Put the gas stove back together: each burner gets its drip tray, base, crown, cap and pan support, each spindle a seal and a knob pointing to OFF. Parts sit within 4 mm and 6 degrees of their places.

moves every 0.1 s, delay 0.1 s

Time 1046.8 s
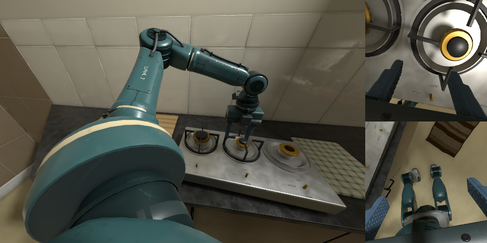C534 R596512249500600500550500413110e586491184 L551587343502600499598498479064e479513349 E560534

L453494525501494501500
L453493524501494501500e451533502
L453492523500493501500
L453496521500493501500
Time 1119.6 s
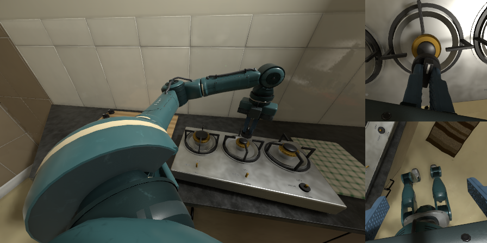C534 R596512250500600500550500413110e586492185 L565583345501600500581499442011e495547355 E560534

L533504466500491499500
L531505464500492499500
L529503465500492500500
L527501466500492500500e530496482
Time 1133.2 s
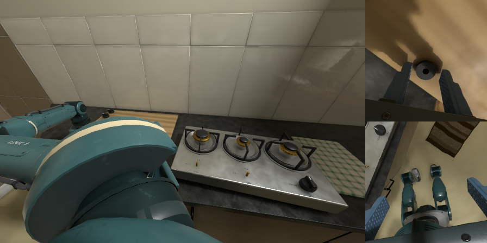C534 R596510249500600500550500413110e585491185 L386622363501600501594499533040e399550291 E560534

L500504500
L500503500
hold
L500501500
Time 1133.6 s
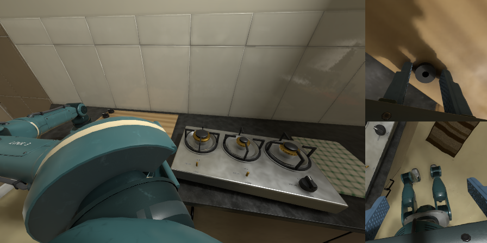C534 R596510249500600500550500413110e585491185 L386623363501600501594499533040e399551292 E560534

hold
hold
L500500500500500500492
hold
L500500500500500500492
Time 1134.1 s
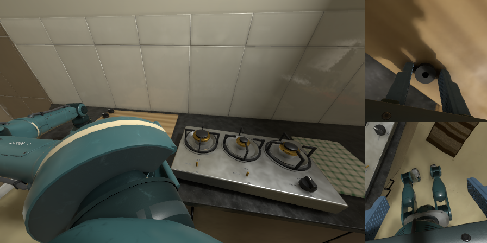C534 R596510249500600500550500413110e585491185 L386623363501600501594499533032e399551292 E560534

L500500500500500500492
L500500500500500500492
hold
hold
L500500500500500500492
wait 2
L500496500
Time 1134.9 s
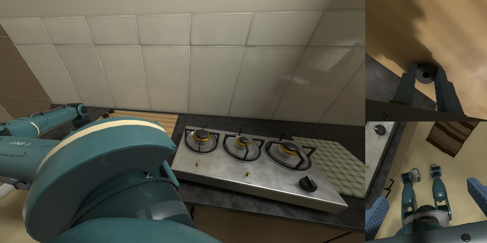C534 R596510249500600500550500413110e585491185 L386623363501600501594499533025e399551292 E560534

L500491500
L501484501
L504480503e500494499
L513481507500501500500
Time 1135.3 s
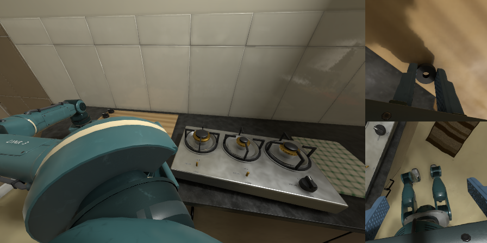C534 R596510249500600500550500413110e585491185 L386618363501600501594499533025e399549291 E560534

L523485512500502500500
L532487516500503500500
L538489519500504500500
L541489521500504500500
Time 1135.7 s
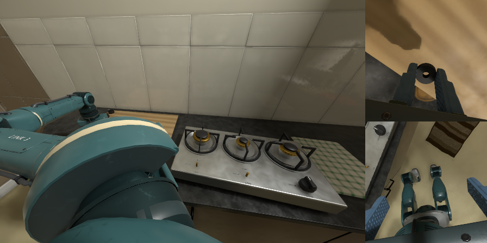C534 R596511249500600500550500413110e586491185 L397612369501600501595499530025e400547294 E560534

L542489522500504499500
L544489519500504499500
L546489515500504500500e507499521
L546489511500504500500
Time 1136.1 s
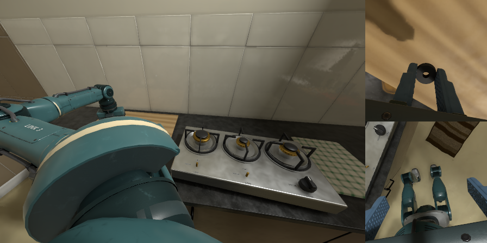C534 R596511249500600500550500413110e586491185 L416607378501600501597499524025e402545303 E560534

L545489508500505500500
L545488508500505500500
L544488508500505499500
L543489509500504499500
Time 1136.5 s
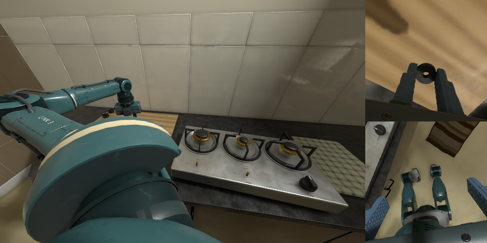C534 R596510249500600500550500413110e585491185 L436601382501600501599499517025e406543312 E560534

L543490510500504500500e514502526
L544490509500505500500e516504527
L545490507500505500500
L544490503500505500500
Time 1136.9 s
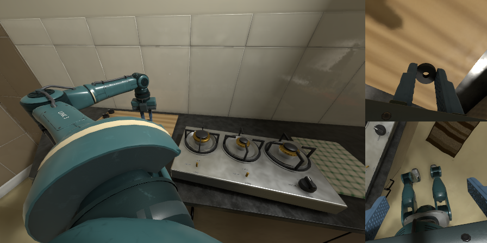C534 R596511250500600500550500413110e586491185 L455598385501600501599499510025e412544323 E560534

L545489499500505499500
L545489494500505499500
L545490491500505500500
L546491489500505500500
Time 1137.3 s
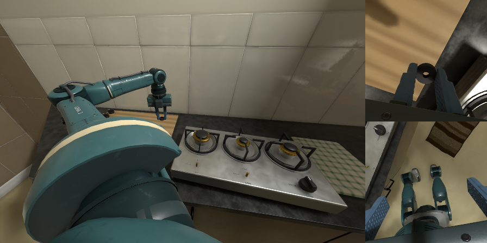C534 R596511249500600500550500413110e586491185 L472593385501600501600499503025e419544333 E560534

L547492489500506500500
L546491488500506500500
L541491488500505500500
L525494493500503499500
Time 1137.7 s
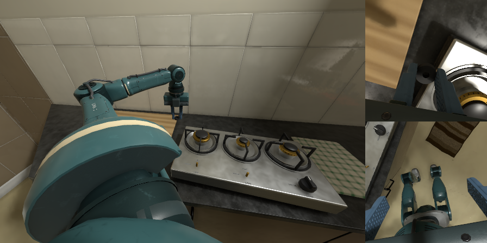C534 R596511249500600500550500413110e586491185 L495589379501600501600499494025e429545342 E560534

hold
hold
L499500500
L503499499
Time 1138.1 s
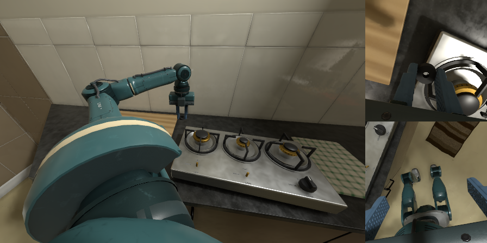C534 R596511249500600500550500413110e586491185 L499588378502600501600498492025e433546344 E560534

L518496495500502500500
L534494490500505500500
L541494485500506501500
L541495481500506500500
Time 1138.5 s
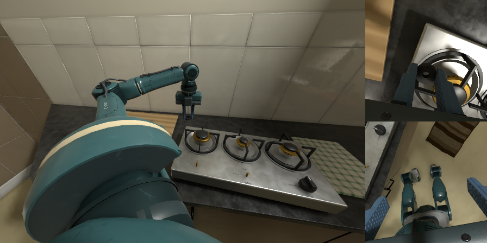C534 R596511249500600500550500413110e586491185 L509586375501600500599499488025e439546348 E560534

L535497475500506500500
L531498468500507500500
L530499464500507500500
L531501463500507500500
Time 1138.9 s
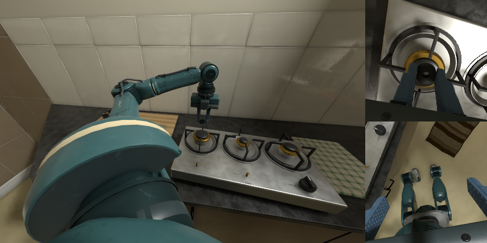C534 R596511249500600500550500413110e586491185 L524585363501600501598499478025e451548353 E560534

Re499500500 L532501465499507500500e530499507
L533501467499507499500
L533500467500507499500
L530500466500507500500
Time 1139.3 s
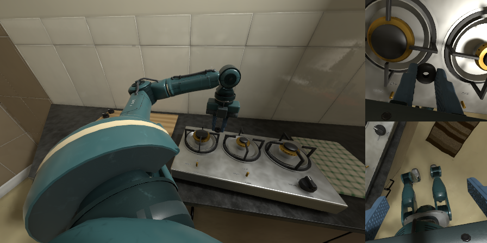C534 R596510249500600500550500413110e585491185 L538585348502600500595499468025e464548357 E560534

L523500463500507500500
L516502459499507500500
L508504454499507500500
L502506453500507499500
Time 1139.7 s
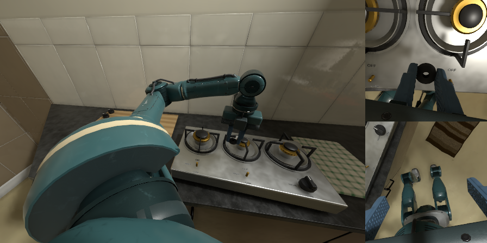C534 R596511249500600500550500413110e585491185 L547585331501600500591499458025e479549357 E560534

L504509462500506499500e520500498
L510513473499505500500
L517516484
L521518491500501500500
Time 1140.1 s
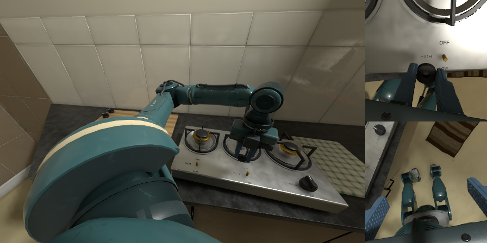C534 R596510249500600500550500413110e585491185 L550589316502600500587499450025e488549357 E560534

L519518495500501500500
L515517497
L509514498500501499500
L504511499
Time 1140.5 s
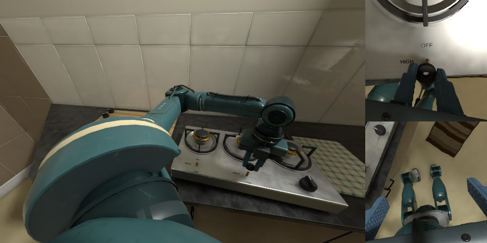C534 R596510249500600500550500413110e585491185 L557597314501600500586499449025e496553355 E560534

L501508500
L500506500
L500504500
hold
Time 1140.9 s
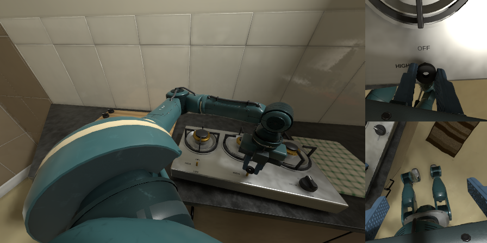C534 R596510249500600500550500413110e585491185 L558600314502600500586498449025e496555355 E560534

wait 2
L499500500
L498501500
L498502500
L499502499
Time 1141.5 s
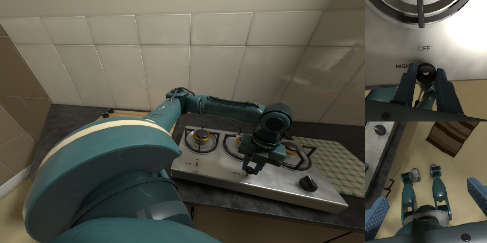C534 R596510249500600500550500413110e585491185 L558601314502600500586498449025e496555355 E560534

L499502499
L499502499
hold
L500501500
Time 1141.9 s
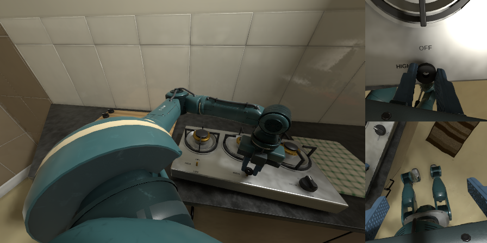C534 R596510249500600500550500413110e585491185 L557602313502600500586498449025e495555355 E560534

hold
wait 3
L500501500
L500502500
L500502500
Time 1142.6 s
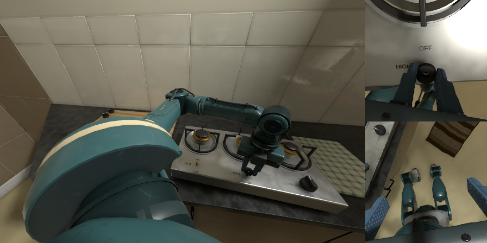C534 R596510249500600500550500413110e585491185 L557602313502600500586498449025e495555355 E560534

L500503501
L500504501
L500500500
hold
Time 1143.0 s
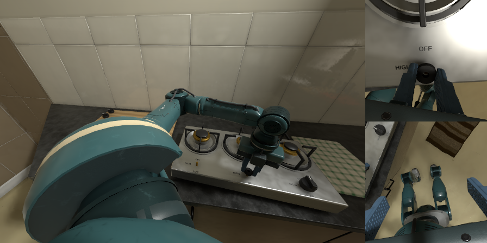C534 R596510249500600500550500413110e585491185 L557603313502600500586498449025e495556355 E560534

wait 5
L500500501
hold
hold
L500501501
L500502501
L501503501
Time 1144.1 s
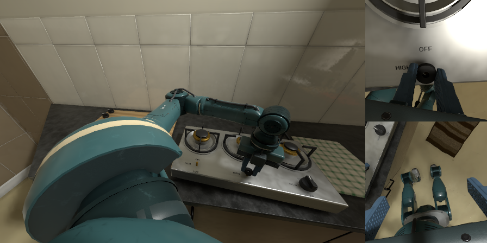C534 R596510249500600500550500413110e585491185 L557603314502600500586498449025e495556355 E560534

L500505501
L500508501
L500507501
L500506501
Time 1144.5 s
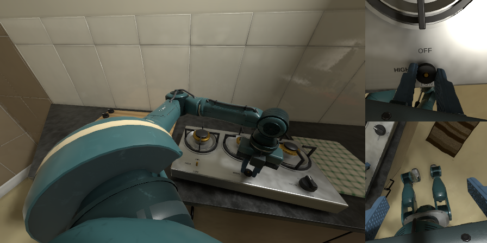C534 R596510249500600500550500413110e585491185 L557605314502600500586498449025e495556355 E560534

L500506501
L500506501
L500505501
L500505501
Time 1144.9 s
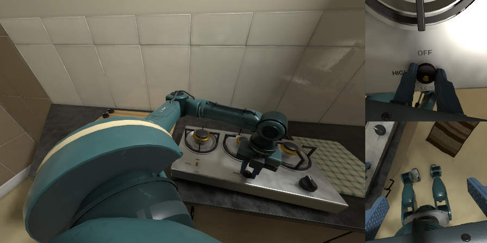C534 R596510249500600500550500413110e585491185 L558607314502600500586498449025e495557355 E560534

L500504501
hold
hold
L500503501500500501515
L500502500
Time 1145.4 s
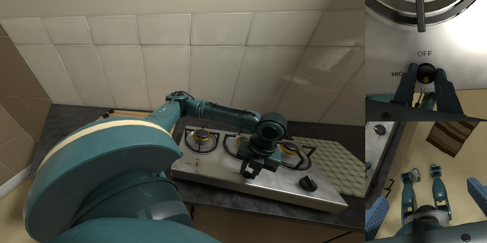C534 R596510249500600500550500413110e585491185 L558607314502600500586498449025e495558355 E560534

L501500499
L500496500
L499491501
L499481502
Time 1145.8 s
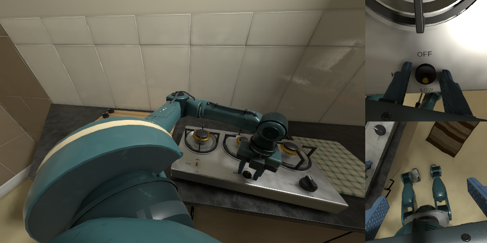C534 R596510249500600500550500413110e585491185 L558607314501600500586499449040e496558354 E560534

L497473504500499499500
L492467511500496500500
L487466518500494500500
L482470527500493500500
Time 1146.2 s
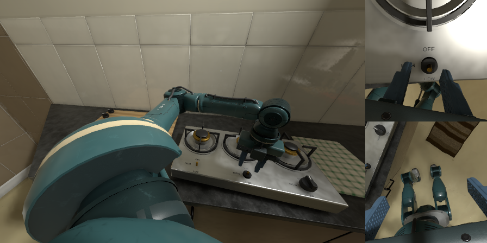C534 R596510249500600500550500413110e585491185 L556596316502600500587498451040e493553355 E560534

L477476534500492501500
L474486538500491501500
L473495540500490500500
L472500542500490500500
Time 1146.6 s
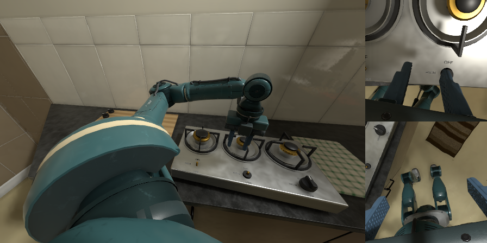C534 R596510249500600500550500413110e585491185 L548586328502600500592498460040e480549357 E560534

L471502542500490500500
L471501544500490501500
L471498545501490501500
L470497545501490500500
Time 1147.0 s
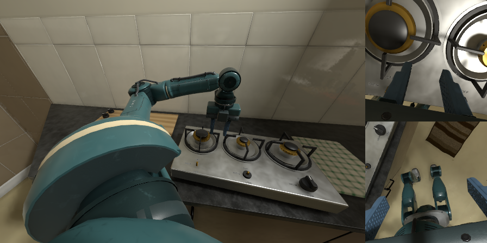C534 R596510249500600500550500413110e585491185 L534586348502600499597498477040e462549356 E560534

L469498544500491500500
L467499542500491501500
L466500538500491501500
L461502532500492500500
